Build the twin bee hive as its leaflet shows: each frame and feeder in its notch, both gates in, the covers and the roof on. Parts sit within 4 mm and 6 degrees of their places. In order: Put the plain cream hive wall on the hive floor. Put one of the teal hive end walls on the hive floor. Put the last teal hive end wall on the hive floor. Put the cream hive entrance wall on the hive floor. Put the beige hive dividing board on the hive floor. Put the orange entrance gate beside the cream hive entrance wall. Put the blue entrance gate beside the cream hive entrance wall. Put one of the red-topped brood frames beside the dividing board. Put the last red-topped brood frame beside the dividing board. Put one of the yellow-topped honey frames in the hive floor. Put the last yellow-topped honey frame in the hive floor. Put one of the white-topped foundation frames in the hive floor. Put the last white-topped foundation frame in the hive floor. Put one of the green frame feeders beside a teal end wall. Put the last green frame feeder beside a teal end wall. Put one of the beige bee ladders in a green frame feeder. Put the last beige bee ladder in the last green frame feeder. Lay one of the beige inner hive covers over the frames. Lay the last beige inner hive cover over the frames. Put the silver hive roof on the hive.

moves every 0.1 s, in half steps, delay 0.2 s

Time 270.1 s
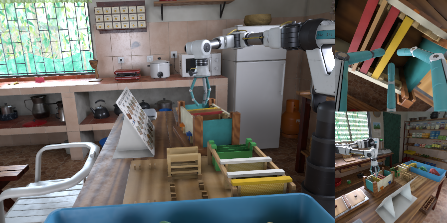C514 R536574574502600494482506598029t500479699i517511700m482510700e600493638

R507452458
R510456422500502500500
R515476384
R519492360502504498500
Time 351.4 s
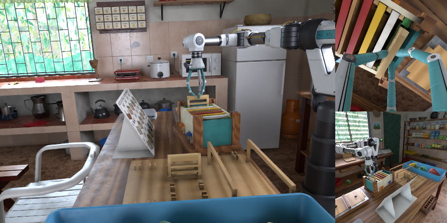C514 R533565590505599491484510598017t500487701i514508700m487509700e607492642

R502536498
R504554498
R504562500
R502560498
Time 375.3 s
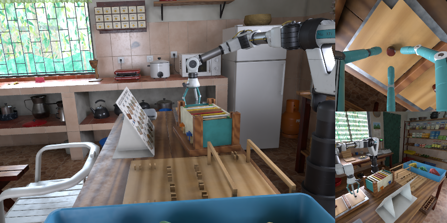C514 R531598642503600498476503597045t500471700i525514699m475514699e615493644

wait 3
R502512496
R502528496
R502540496
R502540496
R504528498
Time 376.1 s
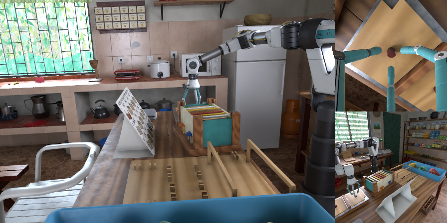C514 R531601641503600498476503597045t500471700i525514699m475514699e614493644

hold
hold
hold
hold
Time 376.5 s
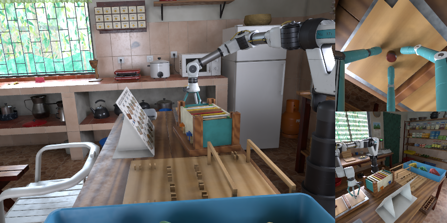C514 R531606641503600498477503597045t500471700i525514699m475514699e612493643

Rt500503500i498499500m502499500
Rt500509500i493496500m507496500
Rt500512500i490494500m510494500
Rt500511500i490494500m510494500
Rt500504499i496498499m504498499
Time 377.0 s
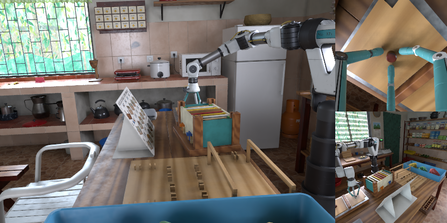C514 R531606641503600498476503597033t500478700i520512699m480512699e612493643

Rt500507498i491495497m509495497
Rt500509497i489493496m511494496
hold
Rt500509497i489493496
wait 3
R502474498
R504450498
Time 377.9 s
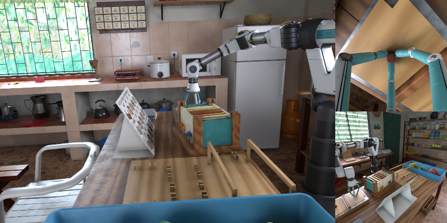C514 R531606641503600498476503597017t500486699i514508699m487507699e612493643

R504414498e524500509
R506388498e530500507
R504366496t500509497i487492495m512493495e530498507
R504354492t500511497i486491495m513492495e526498507
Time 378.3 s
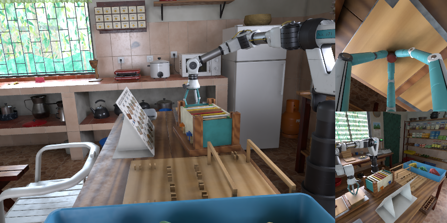C514 R531598641503600498476503597017t500486699i514508699m487507699e614493644

R504352478t500512496i484490494m515491494
R507354458500498498500
R512370428500496498500
R514388402
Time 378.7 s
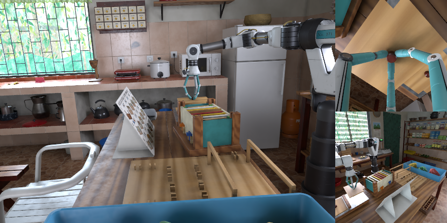C514 R531576640502600497476503597016t500486699i513508699m487507698e620492645

R519416376502494498500
R521438360e476502495
R523458352500494500500e470506493
R521470350500494500500
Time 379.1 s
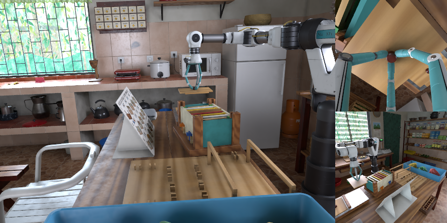C514 R533560625503600498474502597016t500486699i513508699m487507698e621491645

R521476348498494500500
R519478346498492498500
R519480346
R519480348500494500500
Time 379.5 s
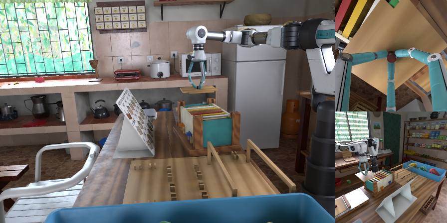C514 R536555602502600499471502596016t500486699i513508699m487507698e615491644

R523482348500494500500
R525482349500492500500
R525484349
R523492350498494500500
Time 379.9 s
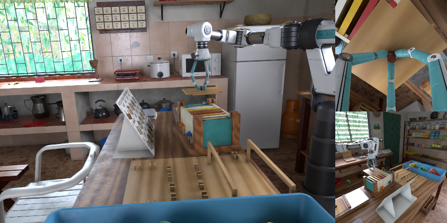C514 R539552578503600499468502595016t500486699i513508699m487507698e603491640

R519520370498494500500
R516550396
R511566434
R507562464
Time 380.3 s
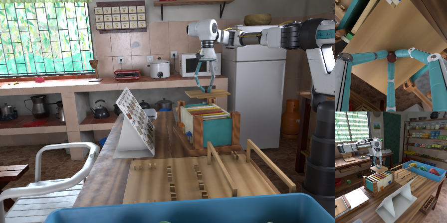C514 R542553555503600499464502593016t500486699i513508699m487507698e587492632

R504540486
R504520496
R504506498i485489493m516492494
hold
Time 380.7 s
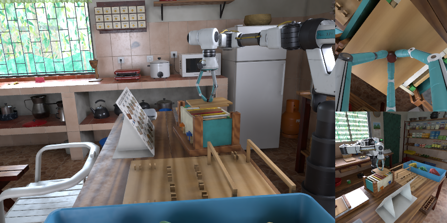C514 R542562549503600499464502593016t500486699i513508699m487507698e582494628

hold
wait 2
R504496488500498504500
R507498476498498510500e500492502
R511498464496498514500
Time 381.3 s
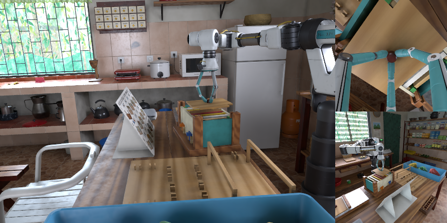C514 R542563549503600498464503593016t500486699i514507699m488507698e582494628

R511500458496500518500
R513504460496500516500
R509508468496500514500
R506506480
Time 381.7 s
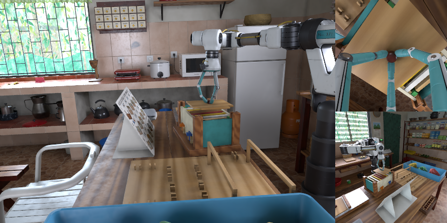C514 R543563545497600497463502593016t500486699i514507699m488507698e581493627

R504502490
hold
hold
hold
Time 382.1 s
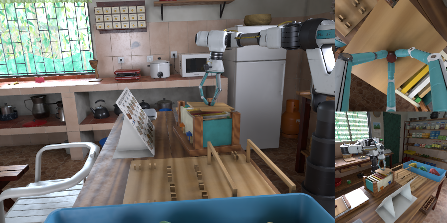C514 R543565541491599495463501593016t500486699i514507699m488507698e581494627

hold
hold
hold
R504498500
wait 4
R502500498
R502502498
R502506498
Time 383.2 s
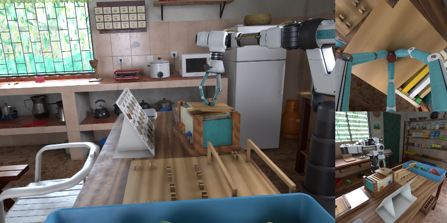C514 R543565541491599495463501593016t500486699i514507699m488507698e581494627

R502506498
R504508498
R504508498
R504508498
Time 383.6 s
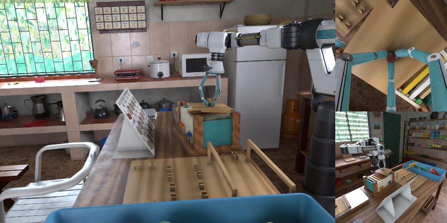C514 R543566541491599495463501593016t500486699i514507699m488507698e581494627

R504506498
R506504500
R508502500
R510500500
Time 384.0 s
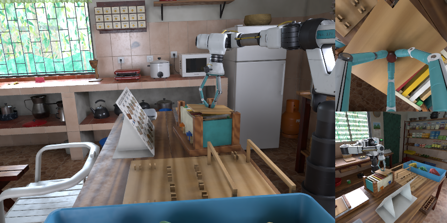C514 R543568541491599495463501593016t500486699i514507699m488507698e581494627

R510498500
R508500498502500496500
R504502498502500492500
R500506496502500488500
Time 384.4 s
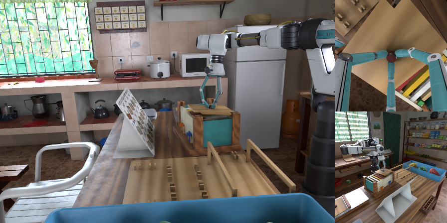C514 R544568541491599495463501593016t500486699i513508699m488507698e581494627

R496508496502500486500
R498508494
R500506492502498492500
R502506490
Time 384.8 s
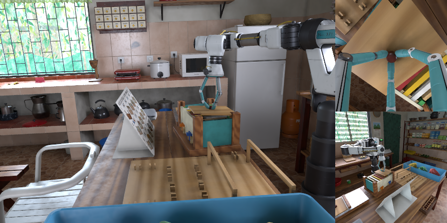C514 R544570541496600496463502593016t500486699i513508699m488507698e579495626

R502506488
R502506490
R504504494t500510497i483488493m515491494
R504504496
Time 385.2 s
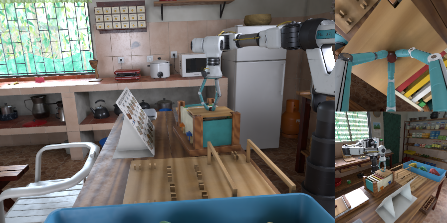C514 R544571540500600497463503593016t500487698i514508699m488507698e577496624

R504506498
R504508498
R504510500
R506510500
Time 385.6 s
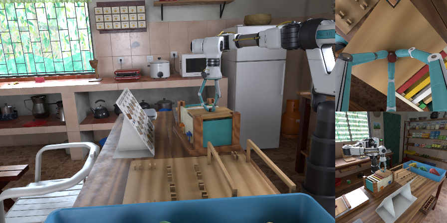C514 R544572540500600497462503593016t500487698i514508699m488507698e577496623

R506508502
R506504500
hold
hold
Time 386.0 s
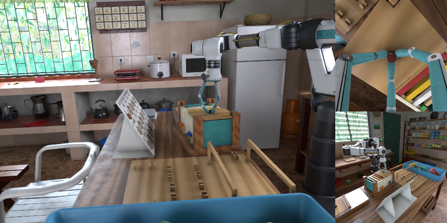C514 R544574540500600497462503593016t500486699i514508699m488507698e577496623

hold
Rt500505498i491495497m507496497
R506496500t500501500i500500501m500500501
R506492500t500499500i501500500m499500500
R504486500t500498500i501500500m499501500
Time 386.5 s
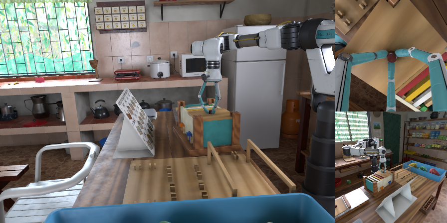C514 R544574540500600497462503593017t500486699i514508699m488507698e577496623

R504470500t500498500i500501499m498501500
R504458498t500498500i501501499m497502500
R504462498t500491500i507504499m492504500
R504476498t500489500i508505500m490505500
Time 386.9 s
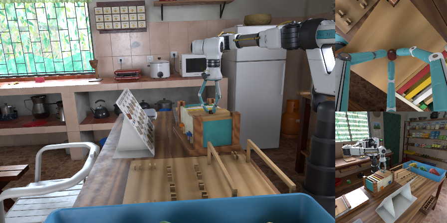C514 R544572540500600497462503593022t500483699i517509699m486508699e577496624

Rm492504501
R502494498
hold
Rm499501500
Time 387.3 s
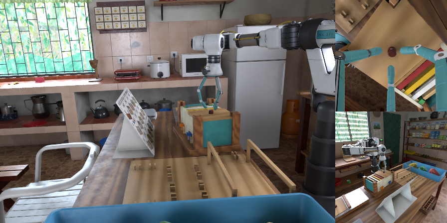C514 R544568540500600497462503593043t500472699i525514699m476514699e577495624

R502494500t500499501
R502476500
R500452508500502500500
R497430530500504500500
R495422558500506500500
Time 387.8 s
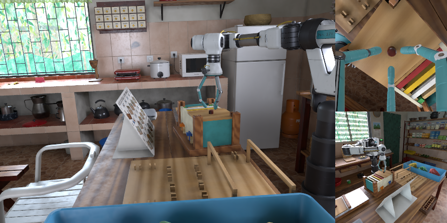C514 R544567540500600497462503593045t500471700i525514699m475515699e577495624

R492442594500510498500
R489470620500512498500
R487500636502514498500
R487518640502514500500
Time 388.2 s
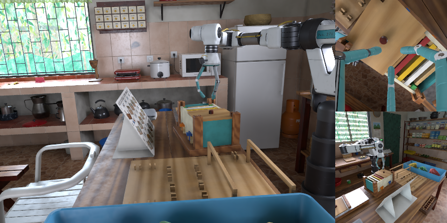C514 R543557550500600497466503594045t500471700i525514699m475515699e583493628

R487524640502514500500
R487526640502514500500e597496546
R487526638502516500500e589498538
R487528638502516500500e581500530
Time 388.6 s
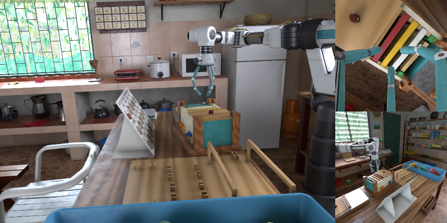C514 R540559572501600497473503596045t500471700i525514699m475515699e598491638

R487528638500516500500e573498524
R489530638500514500500e566498519
R489528642502514500500e558498515
R489528642502514500500
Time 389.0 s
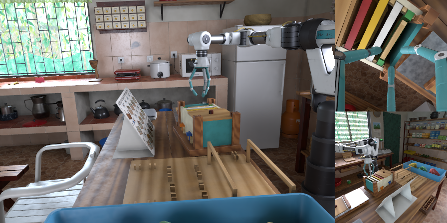C514 R537564593501600497481503598045t500471700i525514699m475515699e611491643

R491528644502514500500
R491526644502514500500
R491526646502516500500
R489528644502516500500e508504502
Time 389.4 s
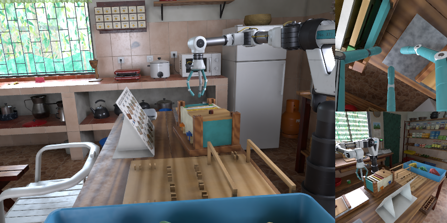C514 R535569616501600497489503599045t500471700i525514699m475515699e620491645

R489528644502516500500e500508500
R487528642502514500500
R487528642502514500500
R487526640502514500500
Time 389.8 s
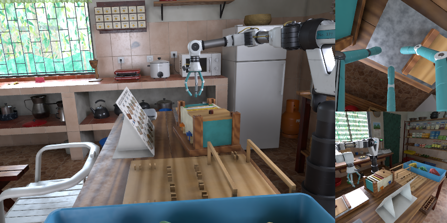C514 R533574639502600497497503600045t500471700i525514699m475515699e623490646

R489526640502514500500
R489526640502514500500
R491532640502514500500
R491542634502514500500
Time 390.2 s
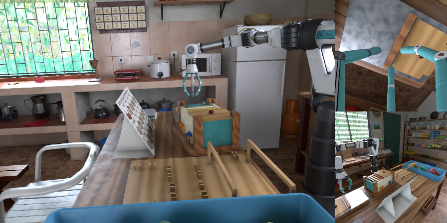C514 R530578661502600496505503600045t500471700i525514699m475515699e619491645

R492560612502512502500
R494576584502510502500
R497574552504506502500
R499560528
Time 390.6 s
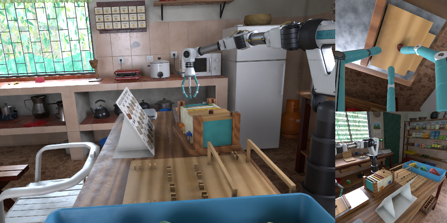C514 R529587682503600495512504599045t500471700i525514699m475515699e609493642

R502536510
hold
hold
hold
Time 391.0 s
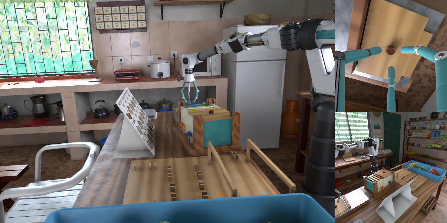C514 R528596687502600497514503599045t500471700i525514699m475515699e600496639

hold
R506514488
R506532486
R506546484
R506546488500500502500
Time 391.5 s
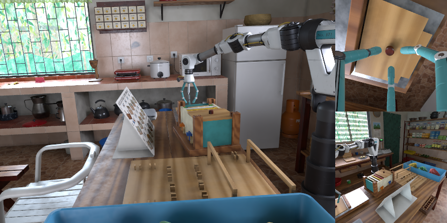C514 R528597688502600497514503599045t500471700i525514699m475515699e600497639

R506532490500500502500
hold
hold
hold
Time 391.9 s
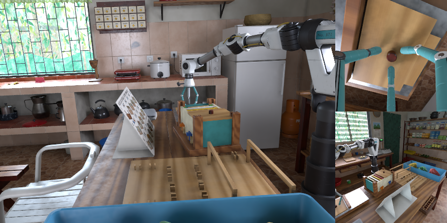C514 R528605687501600497514503599045t500471700i525514699m475515699e598498637

hold
Rt500504499i499499500m502499500
Rt500509499i494496500m507496500
Rt500512500i491495500m510494500
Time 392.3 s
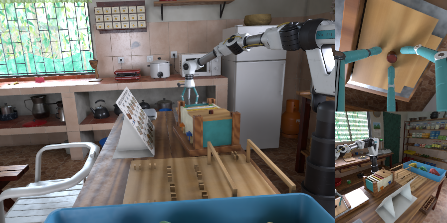C514 R528606686501600497514503599045t500471700i525514699m475515699e598499637

Rt500511500i490495500m510494500
Rt500504500i497498500m504498500
Rt500503500i501500500m504498500
Rt500502499i497498499m503498499
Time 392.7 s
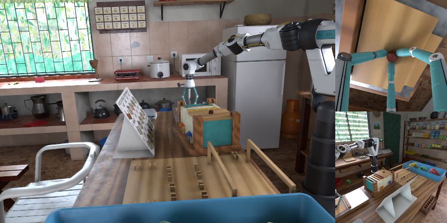C514 R528606687501600497514503599021t500485699i515509699m485509699e598499637

Rt500508498i490494497m509494497
Rt500511496i485491495m513492495
Rt500509497i488493496m511494496
Rt500510496i487492495m512493495
R506492492t500509497i488493496m511494496
R504474492t500507498i490493497m510495497
R504450490
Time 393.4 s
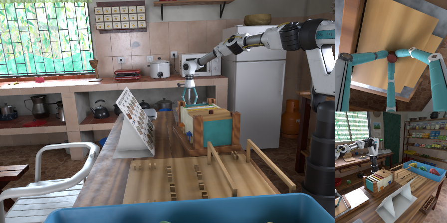C514 R528606686501600497514503599017t500487698i514508699m487507698e598499637

R506416486
R511392476i489494496
R513376454498498500500t500508497i488493495m510494496
R516372430t500510497i486492495m511492495e561478525
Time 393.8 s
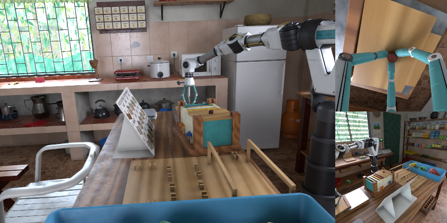C514 R527601686501600497514503599017t500487699i515508699m488508699e601497639

R518386402500496498500t500511496i484491494m513491494e566482521
R521406380m514491494e564488517
R521428366500496498500e554492513
R519442358500496500500e542492509
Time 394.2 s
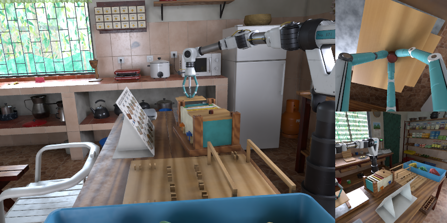C514 R529583677501600497513503599016t500487698i514508699m488507699e613492643

R517448356500496500500e530498507
R519452356500494500500
R519450356
R523448354498494498500
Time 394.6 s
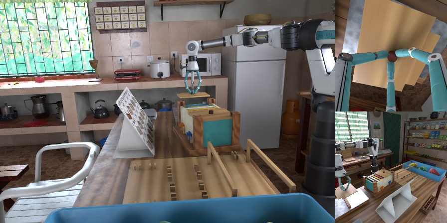C514 R532573656501600498511502599016t500487698i514508699m487506699e622490646

R523446352
R521444350498494498500i484490493m515493494e486500498
R519446350e474506495
R519446350498494500500
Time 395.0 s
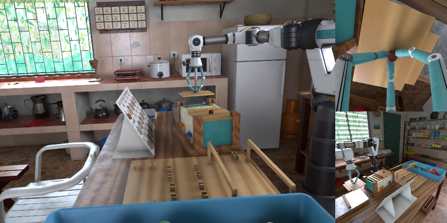C514 R535565634501600498508502600016t500487698i514508699m487506699e624489646

R521448350
R523448352498496500500
R523448354498494498500
R523450358
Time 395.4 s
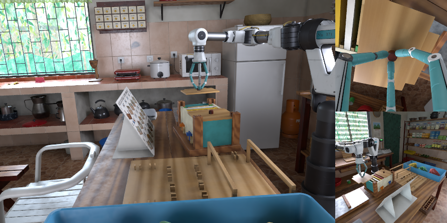C514 R538557610501600498505502600016t500487698i514508699m488507699e620490645

R523470358500494498500
R523498362
R521538384500496500500
R516568414
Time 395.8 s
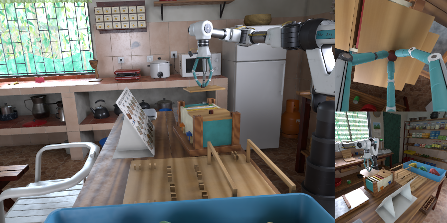C514 R541550588502600498503502600016t500487698i514508699m488507699e610490642

R511576448498498500500
R509566474t500510497i484489493m516494494
R506540488
R504518494
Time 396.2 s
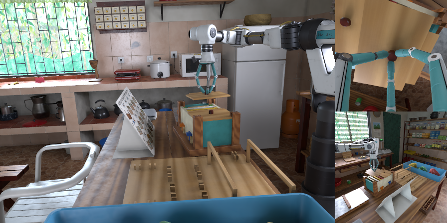C514 R543558572502600498501502600016t500487698i514508699m488507699e601491639

hold
hold
hold
R494496506500504504500
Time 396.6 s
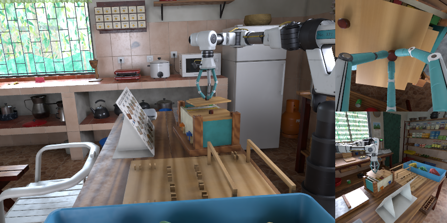C514 R543564571502600497500503600016t500487698i515507699m488508698e600491639

R484494512500508510500i483491493m514492494
R474492521500512514500
R467490525500516518500
R469492523502516516500
R474496517502512514500
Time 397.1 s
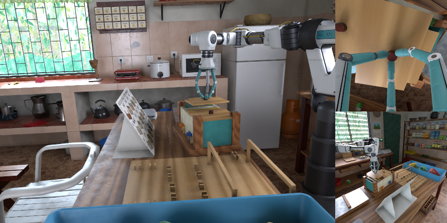C514 R541564572498600497503503600016t500487698i514508699m488507698e602491639

R486498510
hold
hold
hold
